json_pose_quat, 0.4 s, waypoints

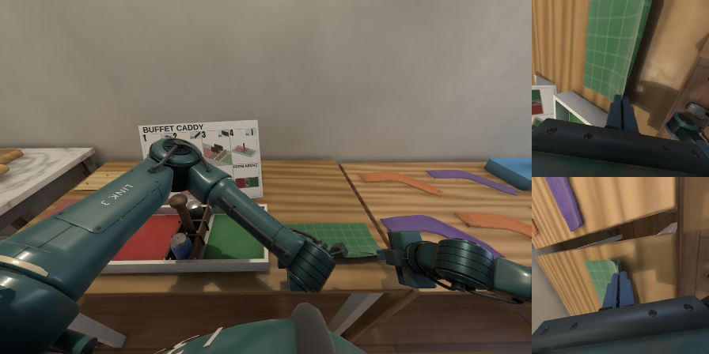R 427 -247 36, 52 11 -85, -83 -18 -53, 2. L 372 -3 37, 51 11 -85, -83 -18 -53, 2. Base. Camera 114 17 501, 78 16 -61, 20 -98 0
{"right": {"position": [0.427, -0.247, 0.036], "rotation": [0.214, -0.746, 0.605, -0.175], "gripper": 0.002}, "left": {"position": [0.372, -0.003, 0.037], "rotation": [0.211, -0.749, 0.603, -0.173], "gripper": 0.002}, "base": [0.000, 0.000, 0.000]}

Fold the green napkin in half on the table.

{"right": {"position": [0.412, -0.250, 0.026], "rotation": [0.233, -0.743, 0.599, -0.188], "gripper": 0.000}, "left": {"position": [0.358, -0.007, 0.025], "rotation": [0.232, -0.743, 0.599, -0.187], "gripper": 0.000}}
